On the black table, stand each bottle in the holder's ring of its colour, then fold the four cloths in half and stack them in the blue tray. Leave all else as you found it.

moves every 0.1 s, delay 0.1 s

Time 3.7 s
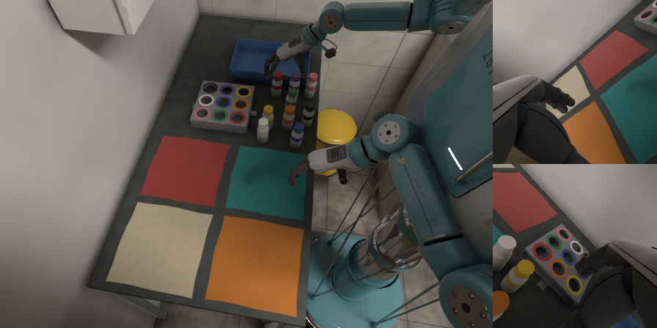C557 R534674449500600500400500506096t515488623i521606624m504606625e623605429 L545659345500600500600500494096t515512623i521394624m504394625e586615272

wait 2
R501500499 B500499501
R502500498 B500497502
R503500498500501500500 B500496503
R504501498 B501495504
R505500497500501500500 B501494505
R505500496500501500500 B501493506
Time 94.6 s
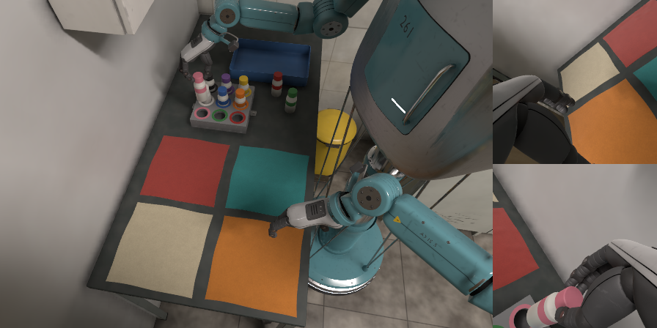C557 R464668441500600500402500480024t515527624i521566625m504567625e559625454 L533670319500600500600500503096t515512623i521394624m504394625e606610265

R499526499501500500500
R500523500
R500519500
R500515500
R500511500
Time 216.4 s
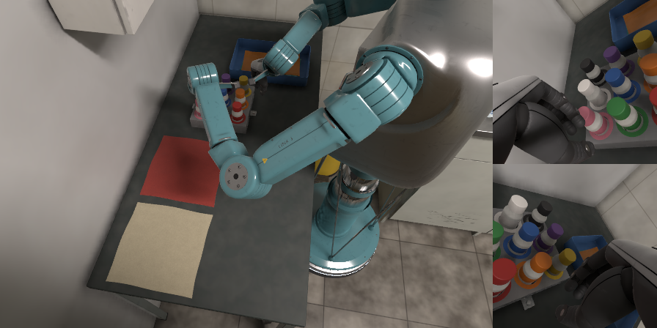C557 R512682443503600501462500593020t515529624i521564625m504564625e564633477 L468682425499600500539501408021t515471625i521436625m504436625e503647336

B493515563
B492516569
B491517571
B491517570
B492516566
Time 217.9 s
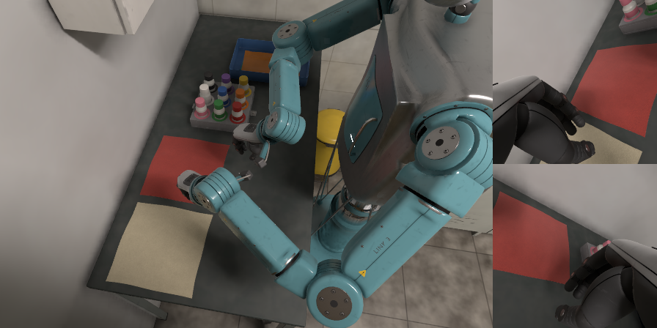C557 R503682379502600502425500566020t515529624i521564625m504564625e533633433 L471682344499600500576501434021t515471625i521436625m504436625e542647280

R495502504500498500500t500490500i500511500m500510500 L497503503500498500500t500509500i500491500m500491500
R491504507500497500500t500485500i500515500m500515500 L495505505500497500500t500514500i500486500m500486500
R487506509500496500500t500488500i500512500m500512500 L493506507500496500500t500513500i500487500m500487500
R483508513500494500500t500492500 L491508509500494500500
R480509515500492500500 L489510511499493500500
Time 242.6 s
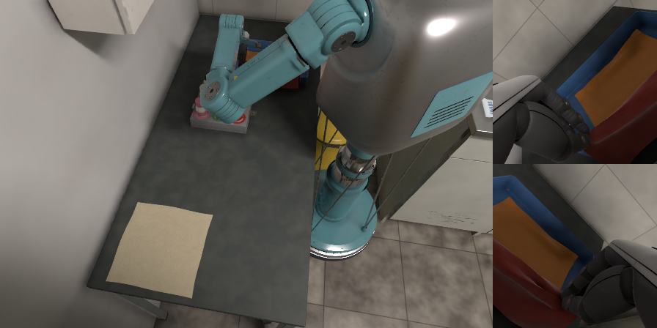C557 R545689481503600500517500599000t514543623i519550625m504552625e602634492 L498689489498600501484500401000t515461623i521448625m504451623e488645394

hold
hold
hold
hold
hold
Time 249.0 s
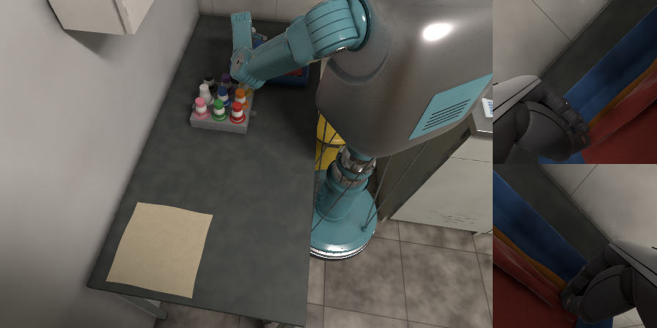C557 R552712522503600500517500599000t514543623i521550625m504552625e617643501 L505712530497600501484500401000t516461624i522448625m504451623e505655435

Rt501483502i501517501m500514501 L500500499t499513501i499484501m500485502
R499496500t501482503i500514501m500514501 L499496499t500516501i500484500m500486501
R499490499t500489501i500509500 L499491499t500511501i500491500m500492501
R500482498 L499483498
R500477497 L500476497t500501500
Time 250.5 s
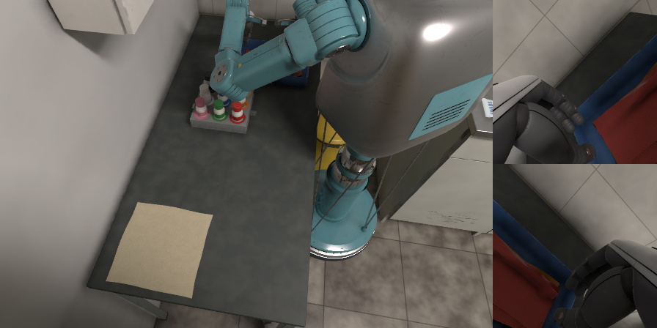C557 R549684504503600500517499599028t515525624i521568625m504569625e612634504 L502684512497600501484501401028t515475624i521432625m504432626e492651419

R499496495 L499496495
hold
hold
hold
R501504502 L501503502
R501508504 L501508504
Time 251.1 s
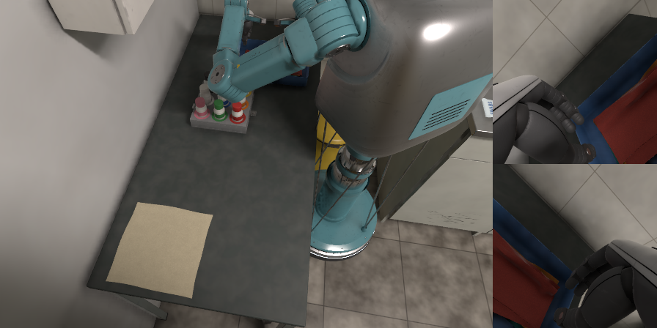C557 R549682502503600500517500599028t515525624i521568625m504569625e611633504 L502682510497600501484500401028t515475624i521432625m504432626e490650416

R502514506 L502514506
R502519508 L502519508
R502523509 L503523509
R503525510 L503526510
R503526511 L503527511
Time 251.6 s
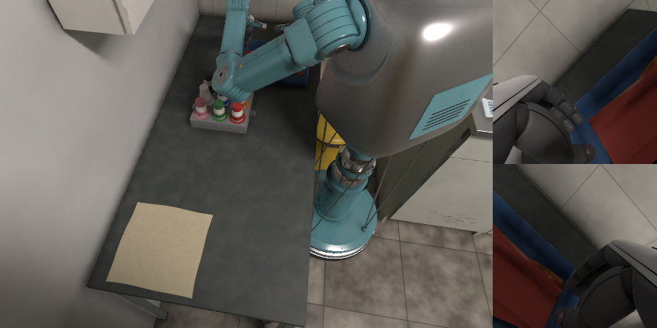C557 R550690505503600500517500599028t515525624i521568625m504569625e613636504 L503690513498600501484500401028t515475624i521432625m504432626e493652419

R503527511 L503527511
R502528509 L502527509
R502528506 L501527506
R501526503e502514491 L501526503
R500523501e502513490 L501523501
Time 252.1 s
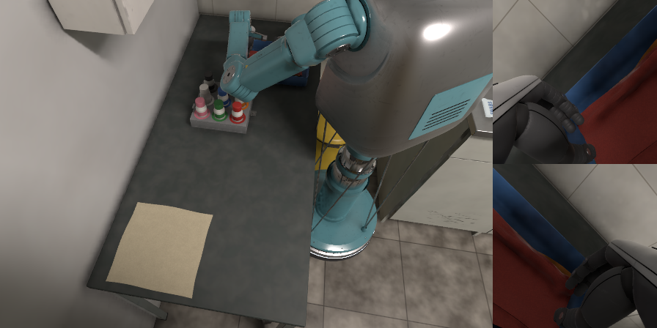C557 R551704510503600500517500599028t515525624i521568625m504569625e615641501 L504704518498600501484500401028t515475624i521432625m504432626e499656423

R500517500e501511491 L500518500
R500511500e501508494 L500512500
R500506500e501505497
Re501502498
R500500499 L500500499
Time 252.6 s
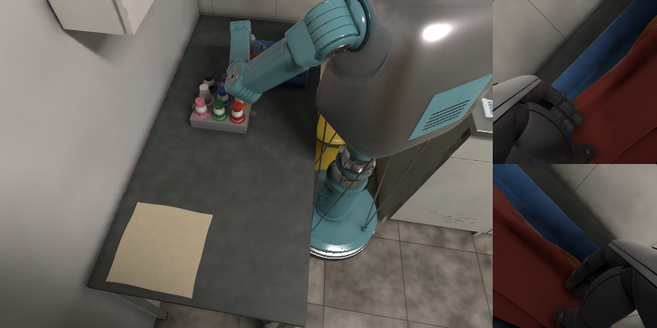C557 R551713511503600500517500599028t515525624i521568625m504569625e615646498 L504712518497600501484500401028t515475624i521432625m504432626e501658423

R501500499 L501501497
R502500498 L501500496
R503500498 L501499496
R503500497 L502500495
R503500497 L502500494
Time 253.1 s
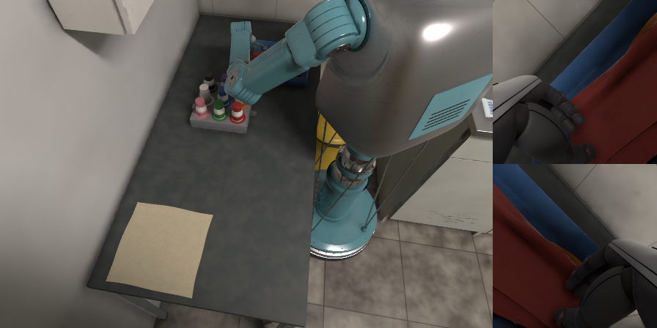C557 R552712510503600500517500599028t515525624i521568625m504569625e616647497 L504712517498600501484500401028t515475624i521432625m504432626e501658422

R502500497 L502500494
R502500498 L501500494
R502500498 L501500496
L501500497
hold
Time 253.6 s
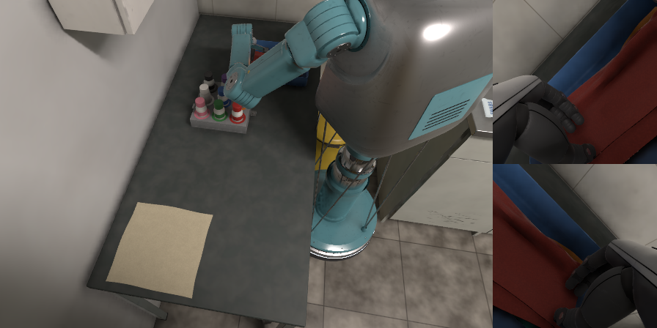C557 R553712509503600500517500599028t515525624i521568625m504569625e617647498 L505712514497600501484501401028t515475624i521432625m504432626e500659419

hold
hold
L500501501496500501500
L500502501493500501500
L500502502494500501500
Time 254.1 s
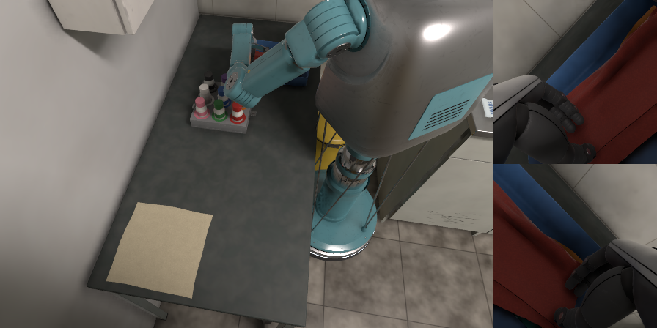C557 R553712508503600500517500599028t515525624i521568625m504569625e617647498 L506713514497600497484497401028t515475624i521432625m504432626e500659419

L500502500
L500501500
hold
L500500499
L500500498
L500500496
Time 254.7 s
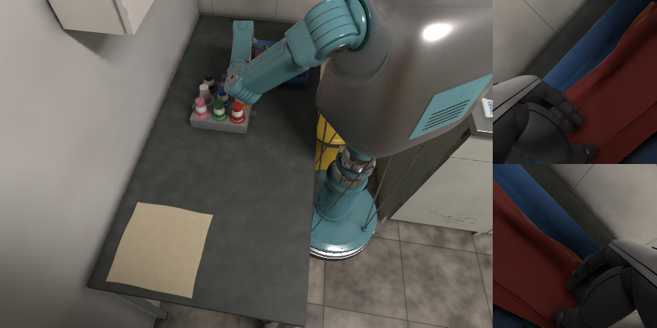C557 R553712508503600500517500599028t515525624i521568625m504569625e617647498 L506713514496600494484493402028t515475624i521432625m504432626e501658422

L500500495
L500500495
L501500495
L501500495
L501500495
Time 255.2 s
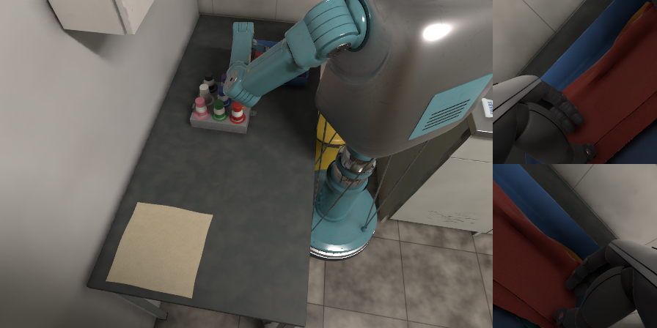C557 R553712508503600500517500599028t515525624i521568625m504569625e617647498 L506713511496600494484493402028t515475624i521432625m504432626e500658420

L500500496
L500501497
hold
L500500499
hold
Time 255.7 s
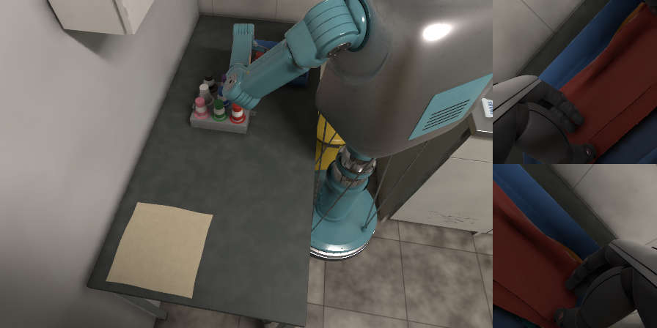C557 R553712508503600500517500599028t515525624i521568625m504569625e617647498 L506713510496600494484493402028t515475624i521432625m504432626e500658418

hold
hold
L500500501497500500500
L500501501493500501500
L500501502492500501500
L500500501
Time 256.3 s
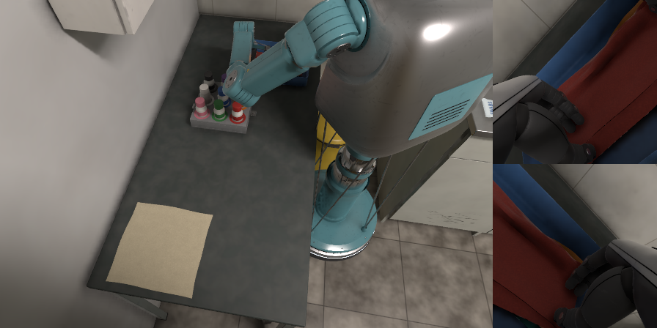C557 R553712508503600500517500599028t515525624i521568625m504569625e617647498 L506714510495599488484487402028t515475624i521432625m504432626e500658420

hold
hold
L500501500
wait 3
L500501499
Lm500500499
L500500497
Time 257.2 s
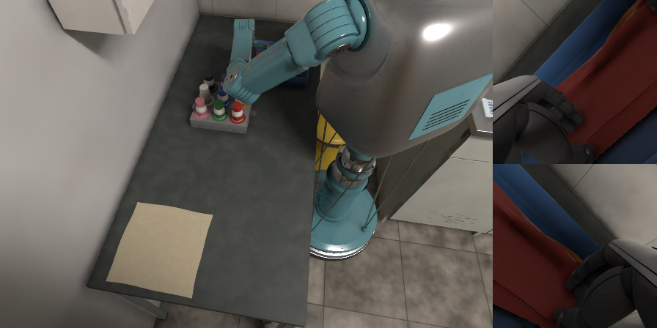C557 R553712508503600500517500599028t515525624i521568625m504569625e617647498 L506714510495599485484485402028t515475624i521432625m504432625e500657422

L500500496
L499500495i501500500
L500500496m500500501
L500500496
L500501495
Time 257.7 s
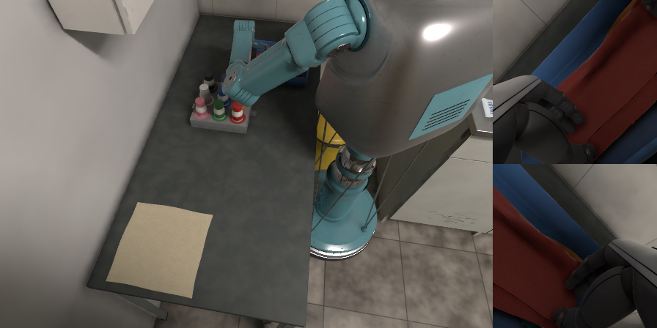C557 R553712508503600500517500599028t515525624i521568625m504569625e617647498 L506714508495599485484485402028t515475624i522432625m504432625e499658420

L499500495
L499500497
Li499501501
hold
Lm500499500
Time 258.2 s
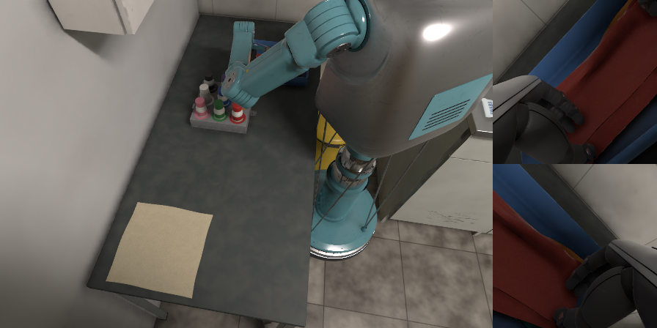C557 R553712508503600500517500599028t515525624i521568625m504569625e617647498 L506714506495599485484485402028t515475624i521432626m504432625e499658418

L500501499
Li500500499
L500500500
R500496500 L500497500
R500492500 L500492500
R500485500 L500485500
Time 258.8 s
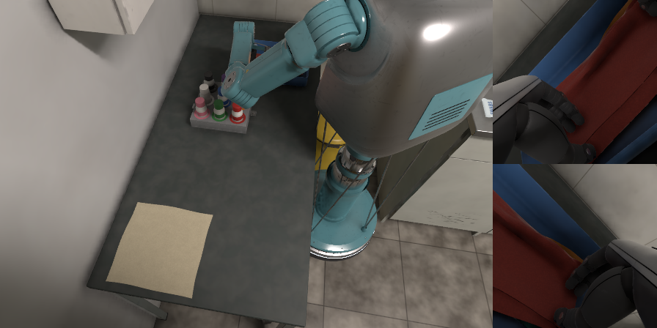C557 R553712508503600500517500599028t515525624i521568625m504569625e617647498 L506713506495599485484485402028t515475624i521432625m504431625e499658418

R500480499 L500479500501500500500
R499475499 L499474501503500500500
R498473498 L498472502504500499500
R497473495 L497471503504500499500
R496473493 L495472504504500499500
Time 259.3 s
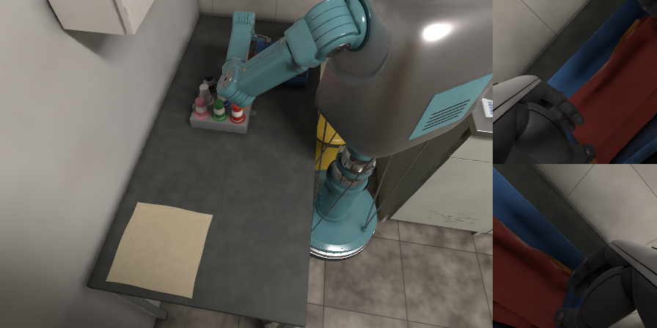C557 R553701508503600500517500599028t515525624i521568625m504569625e617644501 L505702506496599489484488402028t515475624i521432625m504431625e496655417

R495473493500499500500e492487504 L495472505505500499500
R494473492e490482506 L495472506505500500500
R494475493e489479507 L495474505504500500500
R495479493e489480506 L495478505503500499500
R497484495e492484504 L496483504503500499500
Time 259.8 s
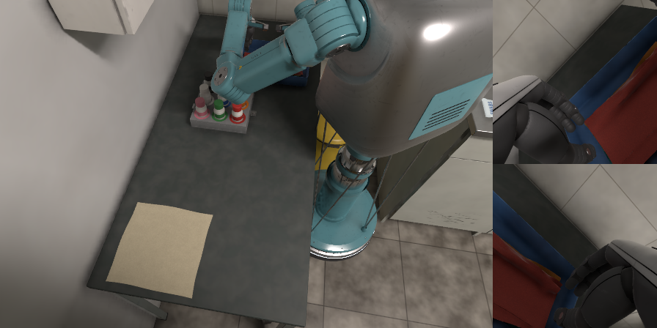C557 R550687504502600500516500599028t515525624i521568625m504569625e613637504 L503687509496600497484496401028t515475624i521432625m504431625e492652417

R498489497e495489503 L498489503
R499494499e497494501 L499494501501500500500
hold
hold
hold
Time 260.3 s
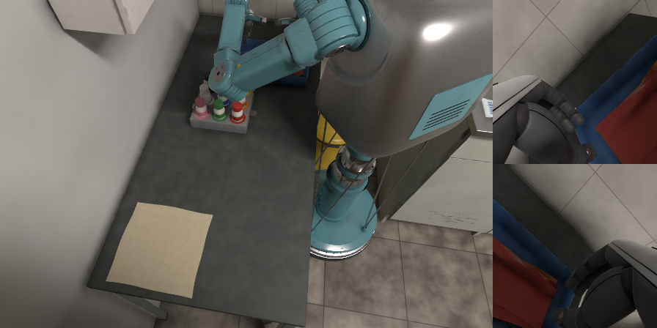C557 R549682503503600500516500599028t515525624i521568625m504569625e611632505 L502682511497600500484500401028t515475624i521432625m504431625e491650417

hold
R499498505500499500500t500497500i500503500m500503500 L500499504500499500500t500503500i500497500m500498500
R499496513500497500500t500491500i500509500m500508500 L500496508500497500500t500509500i500491500m500492500
R499493524500495500500t500488500i500512500m500511500 L499493514500495500500t500512500i500488500m500489500
R498491532500493500500t500491500 L498490520500493500500t500509500
R497489538500491500500 L498488524500491500500
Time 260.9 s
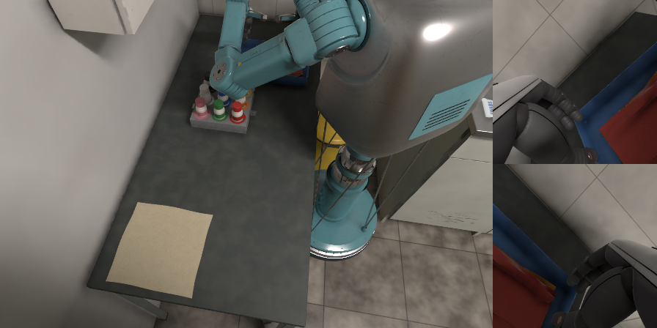C557 R549680508503600500512500599043t515518624i521576626m504576625e613630507 L502681514497600500488500401043t515482624i521424625m504424625e492650421

R497487543500490500500e514482518 L498487526500490500500
R497486545500490500500e514481517 L498487527501490501500
R497486545500490500500 L497486528501490501500
R497486544500490501500 L497486528501490500500
R497486543500490501500 L498486527500490500500
